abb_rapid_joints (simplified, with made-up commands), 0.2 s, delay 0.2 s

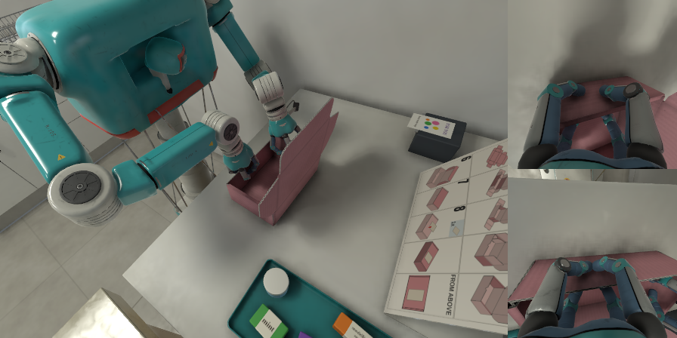R joints 62 28 -76 103 64 -73 40, 378 -23 44, 5 22 -98, 70 69 19, 3, tips 0 -8 119, 9 0 120, 0 8 119, -7 0 119. L joints 27 13 -34 107 14 -103 -92, 445 122 45, 34 -2 -94, 68 69 24, 32, tips 0 22 120, 23 0 120, 0 -23 120, -19 0 119. Torso joints 501. Base. Camera 720 -349 605, -45 47 -76, 80 59 -11
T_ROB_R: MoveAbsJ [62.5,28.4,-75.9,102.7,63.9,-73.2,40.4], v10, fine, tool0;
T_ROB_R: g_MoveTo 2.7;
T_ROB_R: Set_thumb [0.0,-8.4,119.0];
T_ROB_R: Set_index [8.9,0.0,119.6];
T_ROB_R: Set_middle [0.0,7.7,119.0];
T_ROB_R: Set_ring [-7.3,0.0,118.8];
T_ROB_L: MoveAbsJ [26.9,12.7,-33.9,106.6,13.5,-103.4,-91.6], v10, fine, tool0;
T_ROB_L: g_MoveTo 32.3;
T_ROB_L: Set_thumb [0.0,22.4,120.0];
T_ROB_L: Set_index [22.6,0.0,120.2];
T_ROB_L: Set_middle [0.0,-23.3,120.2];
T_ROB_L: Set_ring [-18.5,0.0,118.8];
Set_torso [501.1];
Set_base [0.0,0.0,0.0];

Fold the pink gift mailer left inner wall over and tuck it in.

T_ROB_R: MoveAbsJ [62.1,28.0,-76.4,101.5,64.0,-72.9,39.8], v30, fine, tool0;
T_ROB_R: g_MoveTo 0.0;
T_ROB_R: Set_thumb [0.0,4.5,110.0];
T_ROB_R: Set_index [-15.1,0.0,101.5];
T_ROB_R: Set_middle [0.0,-15.3,102.0];
T_ROB_R: Set_ring [14.7,0.0,101.8];
T_ROB_L: MoveAbsJ [26.7,13.0,-33.8,106.2,13.6,-103.1,-91.9], v20, fine, tool0;
T_ROB_L: g_MoveTo 15.7;
T_ROB_L: Set_thumb [0.0,3.9,111.6];
T_ROB_L: Set_index [-5.1,0.0,104.7];
T_ROB_L: Set_middle [0.0,3.9,104.6];
T_ROB_L: Set_ring [4.6,0.0,105.3];
